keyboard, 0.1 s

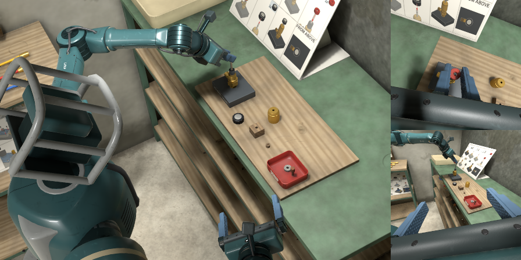R -19 1166 792, -4 20 98, 95 -30 10, 110. L -50 1262 1393, 57 72 39, 57 0 -82, 19. Base. Camera 2277, -9 75 66, 99 11 0

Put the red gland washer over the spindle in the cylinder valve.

L> d1 f1 x8
